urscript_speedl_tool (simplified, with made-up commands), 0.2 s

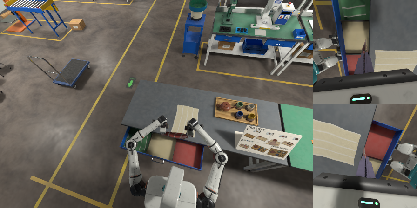R 187 1276 428, -5 100 0, -14 0 -99, 3. L -24 1277 460, 5 100 -1, 14 0 99, 3. Base. Camera 2284, -7 85 52, 100 8 0

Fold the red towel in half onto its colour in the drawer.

right: speedl(in_tool([0.000, 0.000, 0.000, 0.00, 0.00, 0.00]), a=5)
right: rq_move(254)
left: speedl(in_tool([0.000, 0.000, 0.000, 0.00, 0.00, 0.00]), a=5)
left: rq_move(250)
set_base([-0.004, 0.000, -0.25])
